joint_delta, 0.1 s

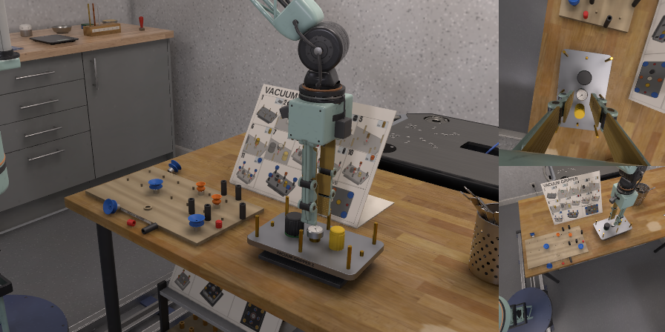R joints -22 65 68 0 46 -162, 936 374 127, 0 0 -100, -8 100 0, 44. Torso joints 252. Base. Camera 1532 -523 650, -61 70 -37, 75 66 0

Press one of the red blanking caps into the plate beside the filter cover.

R500501498500503500500 B500500500
